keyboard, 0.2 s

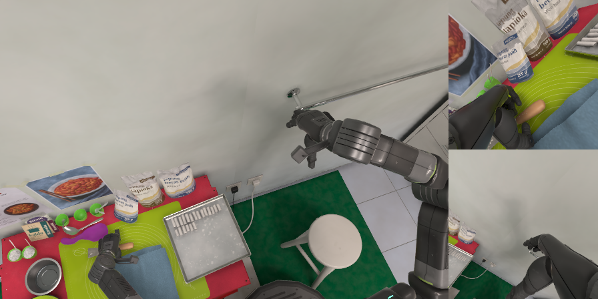R 207 753 381, 0 100 0, -33 0 94, 96, tips 15 -12 123, 21 106 124, 4 106 125, -13 107 122, -28 104 102. L -378 1398 241, 0 100 0, 17 0 -98, 23, tips 16 -20 106, 16 -74 107, 6 -44 74, -10 -40 66, -22 -39 60. Camera 1410, 2 90 43, 100 -2 0

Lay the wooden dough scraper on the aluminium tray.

L> a1 f4
